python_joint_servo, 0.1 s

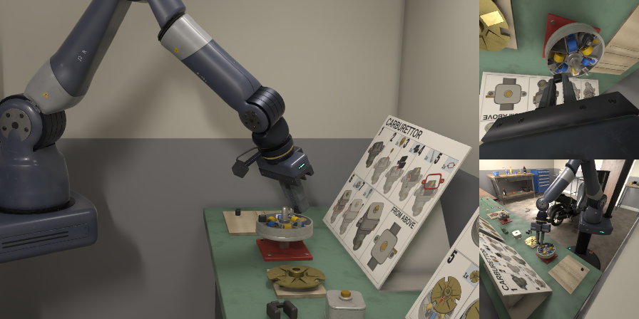R joints 46 44 87 36 35 -74, 485 -338 933, 46 0 -89, 0 100 0, 16. Torso joints 535. Camera -357 -1246 1276, 59 78 -20, 80 -60 2
arm.servo_j([0.811, 0.766, 1.515, 0.627, 0.609, -1.292])
arm.gripper.move(0.016)
torso.move(0.535)

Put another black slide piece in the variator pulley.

arm.servo_j([0.821, 0.781, 1.502, 0.633, 0.611, -1.297])
arm.gripper.move(0.009)
